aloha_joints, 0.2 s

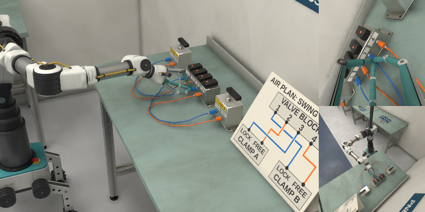R joints 135 75 -130 91 -105 28 27, 764 -471 935, 85 -1 -53, -53 0 -85, 2, tips 0 -2 197, 8 7 198, -6 7 199. Torso joints 217. Base. Camera 64 -1983 1947, 29 78 -56, 93 -36 -1
[2.348, 1.315, -2.272, 1.591, -1.838, 0.495, 0.479, 0.01, 0.000, -0.002, 0.197, 0.008, 0.007, 0.198, -0.006, 0.007, 0.199, 0.217, 0.000, 0.000, 0.000]

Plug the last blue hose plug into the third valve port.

[2.343, 1.332, -2.267, 1.611, -1.875, 0.485, 0.502, 0.00, 0.000, -0.001, 0.197, 0.000, 0.000, 0.196, 0.001, 0.000, 0.196, 0.217, 0.000, 0.000, 0.000]
